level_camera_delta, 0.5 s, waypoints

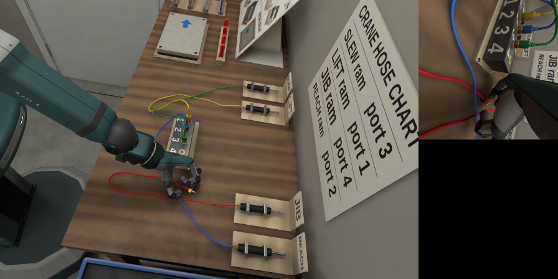R 18 641 261, 38 69 -62, 76 15 63, 17, tips 18 25 106, 17 70 108, 6 43 74. Camera 653, 10 83 56, 99 -11 0

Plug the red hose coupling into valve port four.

R499502493495497496500t500500500m500500500
